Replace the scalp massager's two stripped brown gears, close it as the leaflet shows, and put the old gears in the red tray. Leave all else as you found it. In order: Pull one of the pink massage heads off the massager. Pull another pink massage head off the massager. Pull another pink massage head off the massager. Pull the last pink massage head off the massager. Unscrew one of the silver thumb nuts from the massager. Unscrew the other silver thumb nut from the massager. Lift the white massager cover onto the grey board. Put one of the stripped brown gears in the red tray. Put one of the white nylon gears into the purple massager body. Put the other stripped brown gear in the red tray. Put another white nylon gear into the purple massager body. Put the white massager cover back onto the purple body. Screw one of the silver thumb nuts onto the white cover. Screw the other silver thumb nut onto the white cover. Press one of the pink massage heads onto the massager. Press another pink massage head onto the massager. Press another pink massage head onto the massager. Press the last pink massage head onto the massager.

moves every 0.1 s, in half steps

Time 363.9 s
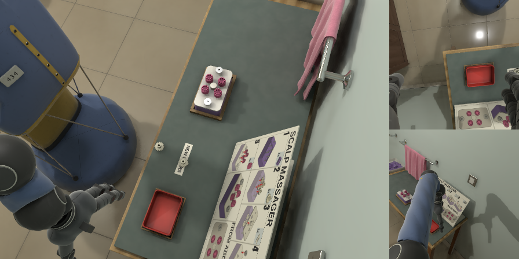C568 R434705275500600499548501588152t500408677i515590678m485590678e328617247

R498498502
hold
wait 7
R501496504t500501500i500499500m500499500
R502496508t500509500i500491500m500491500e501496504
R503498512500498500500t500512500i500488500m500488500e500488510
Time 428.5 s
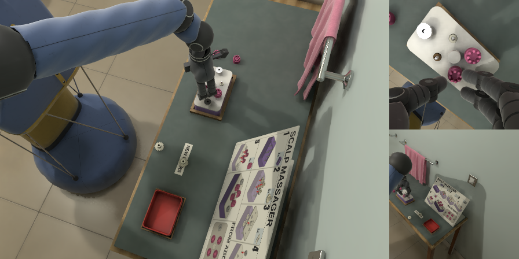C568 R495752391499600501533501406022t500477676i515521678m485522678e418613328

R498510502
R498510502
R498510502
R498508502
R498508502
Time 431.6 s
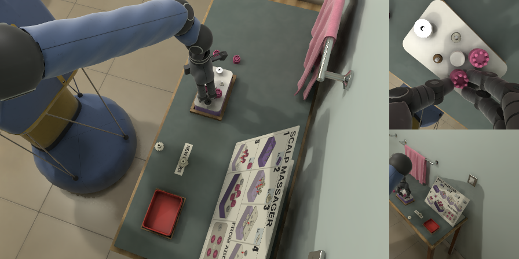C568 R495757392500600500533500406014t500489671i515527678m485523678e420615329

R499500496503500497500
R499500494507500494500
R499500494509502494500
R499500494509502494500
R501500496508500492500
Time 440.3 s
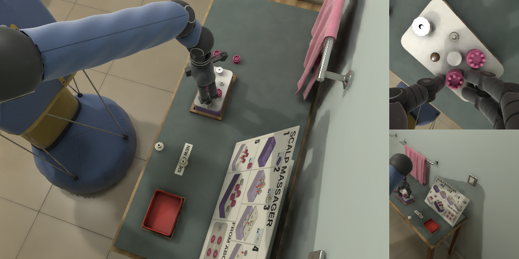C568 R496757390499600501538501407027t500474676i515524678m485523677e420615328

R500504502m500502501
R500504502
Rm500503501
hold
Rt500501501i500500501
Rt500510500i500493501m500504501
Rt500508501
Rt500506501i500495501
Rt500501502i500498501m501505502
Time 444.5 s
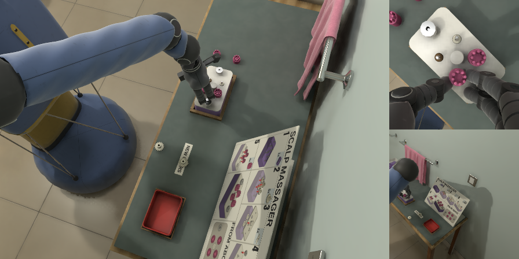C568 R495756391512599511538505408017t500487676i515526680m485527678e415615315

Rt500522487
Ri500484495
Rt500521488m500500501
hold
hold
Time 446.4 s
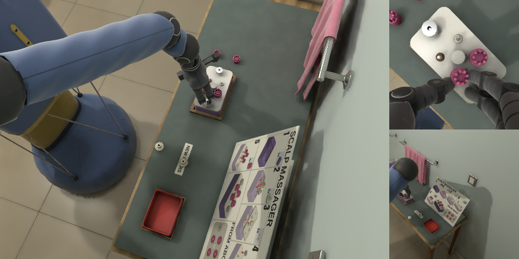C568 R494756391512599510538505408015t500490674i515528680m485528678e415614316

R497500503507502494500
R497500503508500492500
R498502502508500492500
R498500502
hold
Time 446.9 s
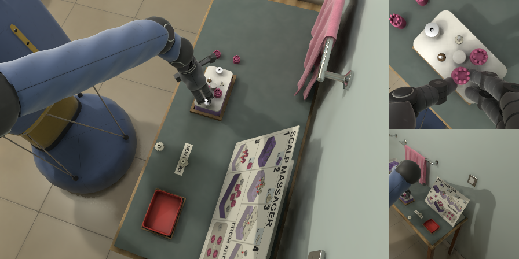C568 R494755391517598514539507408013t500494672i515529681m485528679e413615311

R500500502
R500498502t500517490
Rt500517489
R500496502t500518489i500480494m500500501
Rt500517489i500482495
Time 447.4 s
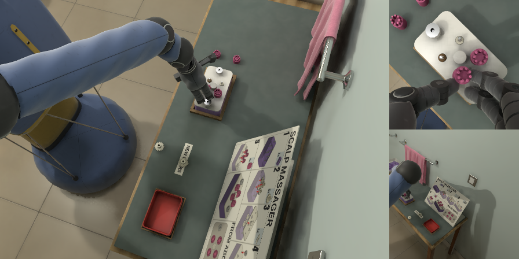C568 R494755391517597515538507408006t500500668i515530681m485528679e413615310

Rt500514491m500499500
hold
hold
R500492502
R500486502
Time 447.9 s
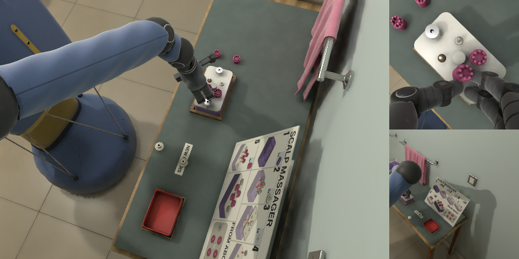C568 R494755391517597515538508408004t500503666i515531681m485527679e413615310

R500480502
R498478502
R498478502
R498482502
hold
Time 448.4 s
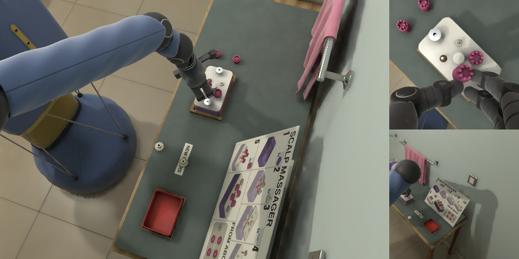C568 R494750391517597515538508408004t500503666i515531681m485527679e410613309

hold
hold
hold
R498496502
R498494500
R495490497
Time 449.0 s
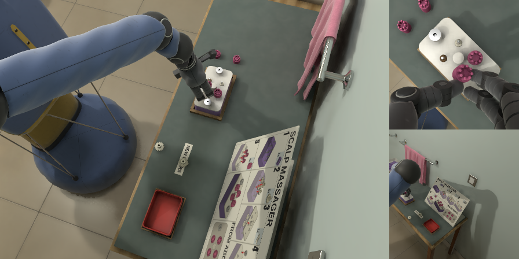C568 R494749391517597515538508408004t500503666i515531681m485527679e410612309

R492488492
R491488486
R490488482500502500500
R487490476496508499500
R484492473490516500500e488482511
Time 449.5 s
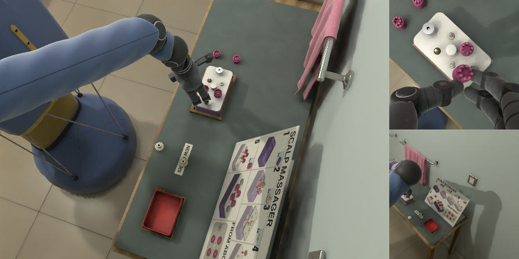C568 R491747385518598513535506406004t500503666i515531681m485527679e406610306

R481496471488518501500
R481498471488518503500
R481498467488520503500
R481498469488520501500
R481500469488520501500e495484524
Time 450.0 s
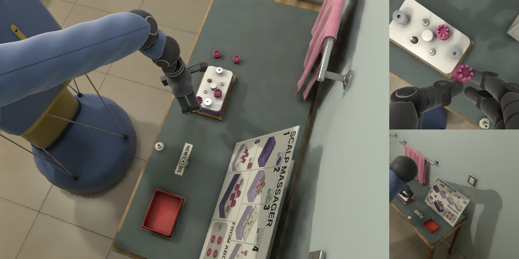C568 R486747377518598500518497402004t500503666i515531681m485527679e403606310

R479502470486520503500
R481504469486520503500
R483510471488518501500
R487520476488518501500
R488530482486520501500
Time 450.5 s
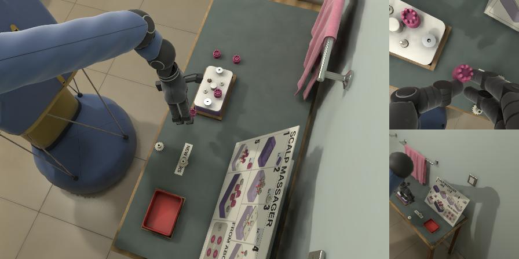C568 R482750368516598486500486401004t500503666i515531681m485527679e404603315

R492536492486520501500
R495538497488518501500
R498536498488518501500
R496538499490516502500
R496538501494510501500
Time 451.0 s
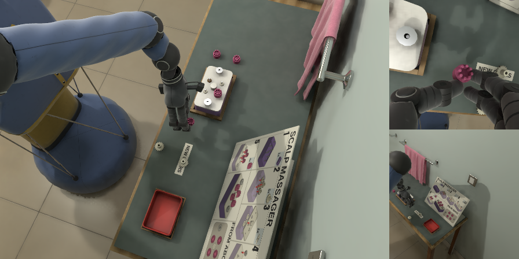C568 R481760367511596476485477404004t500503666i515531681m485527679e413608325

R498534498
R498530498e518518508
R498526498
R498520500
R498516502
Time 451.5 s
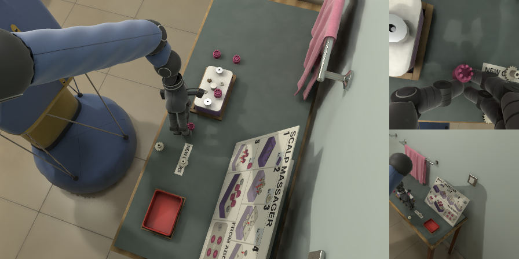C568 R480768366511596474484476404004t500503666i515531681m485527679e417613326

R498510502
R498504500
hold
hold
R500498502
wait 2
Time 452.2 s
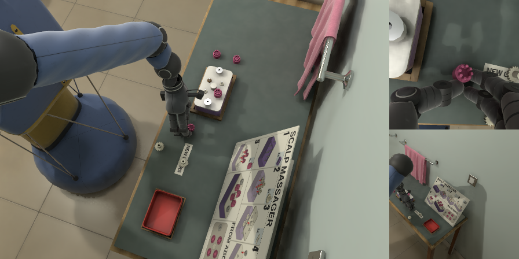C568 R480770365511596474484476404004t500503666i515531681m485527679e418614326

R498500502
R498502502
R498504502
R498504502
R498504502
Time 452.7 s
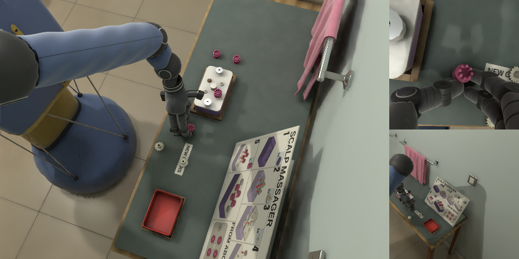C568 R480770366511596474484476404004t500503666i515531681m485527679e418614326

R498498502t500510493
Rt500512491
Rt500513490
Rt500513490
Rt500511491i500483495
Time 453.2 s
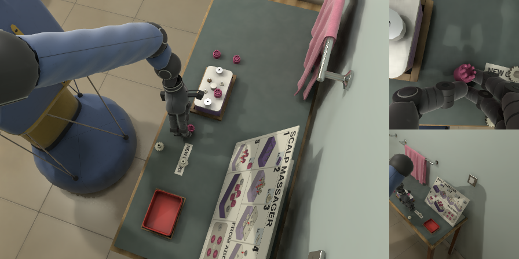C568 R480770366511596474484476404000t500508662i515533682m485527679e418614326

Rm500500501
Rt500486509i500511503m500500501
Rt500492502m500500499
Rt500492502m500500499
Rt500494501
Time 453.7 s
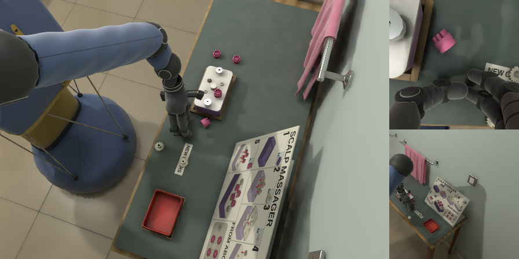C568 R480770366511596474484476404000t500507659i515532682m485526679e418614326

Rt500495500
Rt500498499
hold
Rt500499500
Rt500495506
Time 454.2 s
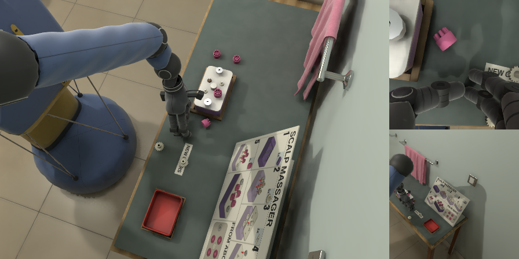C568 R480770366511596474484476404004t500503660i515532682m485526679e418614326

Rt500495508
hold
Rt500496506
Rt500495506
Rt500494506
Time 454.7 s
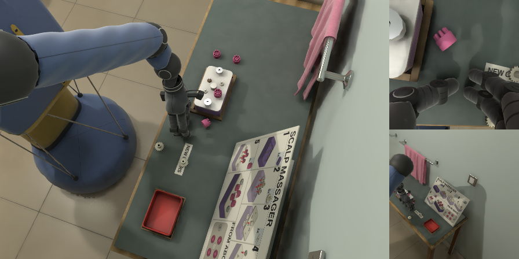C568 R480770366511596474484476404012t500495671i515532682m485526679e418614326

R500496502t500494505
R500496502t500492506
R501494504t500491506
R501492504t500488506
R501490504t500485506
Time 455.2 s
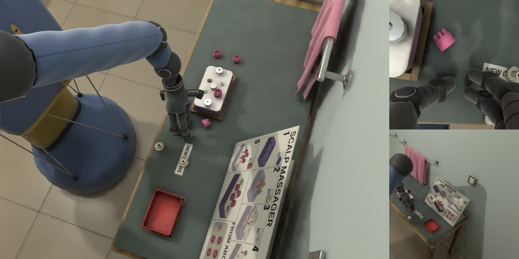C568 R480769365511596474484476404016t500491676i515532682m485526679e418613326

R499486504t500486504
R499484504
R498480502500504498500t500498498
R498478502500512498500t500508496
R498476502502520498500t500510496
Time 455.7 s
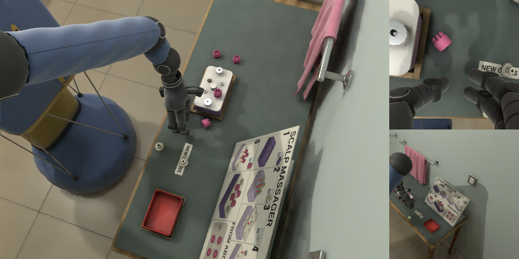C568 R480764366510596474478477405023t500484677i515532682m485526679e416611326

R500478502503530495500t500508498
R500476502505534495500
R498478502505536495500
R500476500505536495500
R500478502503536495500e498500490
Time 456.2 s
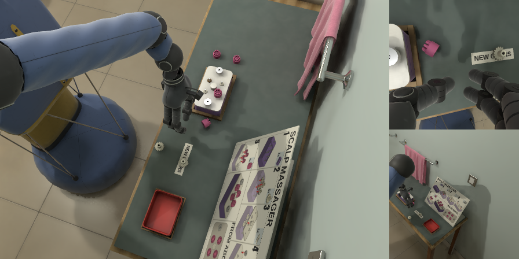C568 R480759366507597476449483416017t500490676i515532682m485526679e414611321

R500476502503536495500
R501476504505536493500
R502478502505536495500
R502478500505536495500
R502478502503536495500
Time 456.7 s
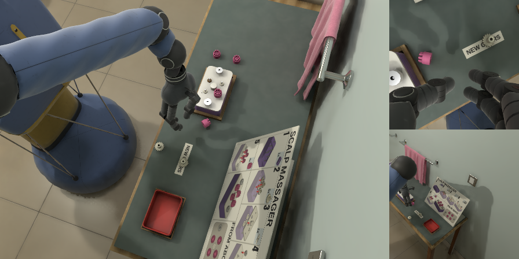C568 R481754366505597478425489435017t500490676i515532682m485526679e413612317

R503476503503536495500e498502490
R505476503505536495500
R507478503505536495500
R507480503505536495500
R509482504503534495500
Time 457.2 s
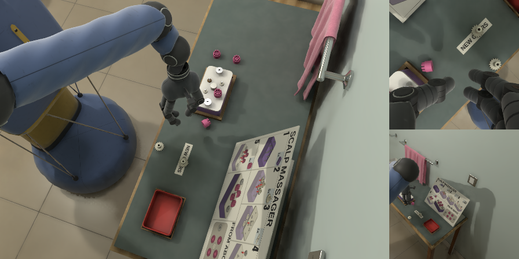C568 R483748366502598481406496465017t500490676i515532682m485526679e412612313

R509484502503530495500
R509486502503526495500
R507488503501522496500
R505488503502518498500e500502500
R503490505502514498500
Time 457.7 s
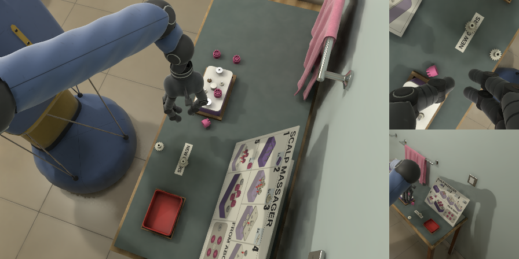C568 R485745366502598483401499485017t500490676i515532682m485526679e412614311

R503492503502508498500
R500496502500504500500
R500498502500502500500
hold
hold
Rt500490501i500488497m500494500
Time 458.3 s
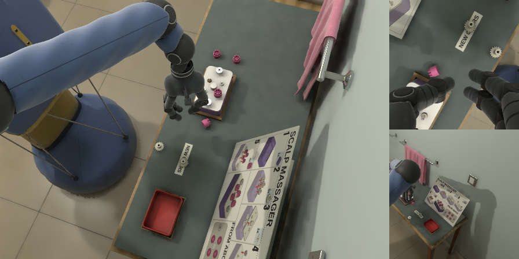C568 R485744366502599483401500489017t500489676i515532682m485526679e412614311

R498500502t500480501i500496496m500502499
R498502502t500475501i500507497m500511500
R499506504t500473500i500520499m500521500
R501508504t500473500i500525500m500526500
R501510504t500473500i500527500m500527500
